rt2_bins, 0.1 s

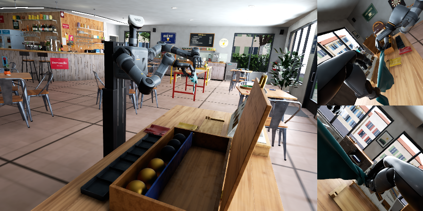R 517 62 327, 50 -1 -87, 84 25 48, 0, tips 17 45 121, 24 57 125, 6 55 124, -13 51 121. L 496 327 379, 15 -37 -92, -37 84 -40, 67, tips 17 -6 123, 28 -90 124, 6 -90 124, -16 -90 121. Base. Camera 848 -1445 495, -34 90 -26, 93 37 6

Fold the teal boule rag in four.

0 128 128 128 128 128 128 255 128 128 128 128 128 128 128 128 128 128 128 128 130 129 126 129 127 138 69 128 128 128 128 128 128 128 128 128 128 128 128 128 128 128
